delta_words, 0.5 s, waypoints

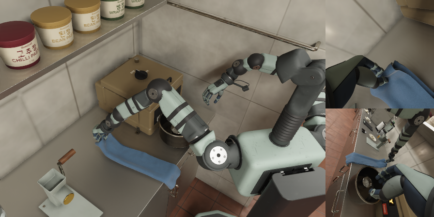R 268 811 870, -9 99 -4, -93 -10 -35, 28, tips 13 19 105, 17 60 105, 3 59 106, -10 60 102. L -249 1005 791, 5 100 -2, 92 -5 -39, 2, tips 12 -28 105, 18 -43 106, 3 -42 106, -11 -38 103. Camera 1086, 3 71 71, 100 -5 0

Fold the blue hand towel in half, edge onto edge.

R right 0 close 1t500500499i500501499m500500500r500500501 L right 26 up 36 near 11 tipnear 2 tipright 4 close 2t502479492i498511496m501508496r500500500
